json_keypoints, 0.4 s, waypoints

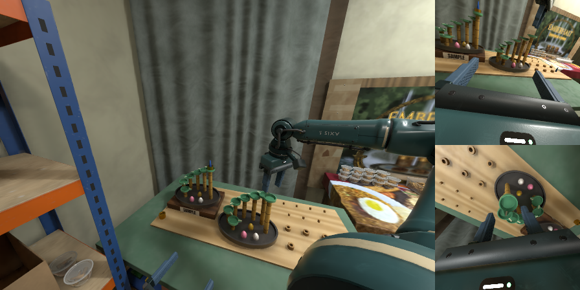R 335 -483 235, 8 -1 -100, 16 99 0, 54. L 344 -156 111, 33 -94 7, -94 -34 0, 110. Base. Head -38 18. Camera 103 -57 530, 75 -58 -31, -61 -79 0
{"right": {"points": [325.1, -480.9, 354.6, 329.4, -518.9, 235.1, 341.2, -446.3, 235.1]}, "left": {"points": [303.9, -43.7, 102.8, 282.8, -178.3, 111.4, 405.3, -134.7, 111.0]}, "base": [0.0, 0.0, 0.000], "head": [-0.662, 0.313]}

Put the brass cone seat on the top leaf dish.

{"right": {"points": [341.9, -456.1, 352.0, 348.6, -494.6, 232.7, 358.8, -421.7, 232.5]}}
